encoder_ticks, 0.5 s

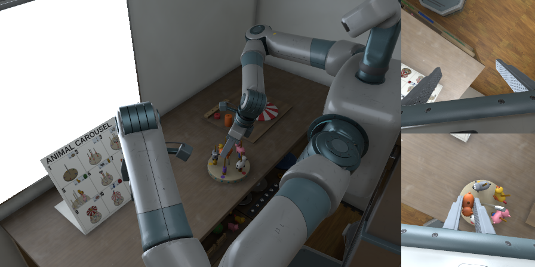R joints 83 21 -106 135 -126 88 109, 451 -38 903, 33 5 -94, 14 -99 0, 25. L joints 106 86 -79 125 107 -111 76, 384 481 1154, 0 0 -100, -55 83 0, 128. Torso joints 746. Base. Camera 19 877 1818, 39 -67 -63, -86 -50 -1
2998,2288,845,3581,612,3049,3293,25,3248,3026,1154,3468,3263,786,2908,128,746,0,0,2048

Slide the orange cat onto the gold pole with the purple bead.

2986,2288,837,3575,596,3047,3291,16,3248,3026,1154,3468,3263,786,2908,128,746,0,0,2048
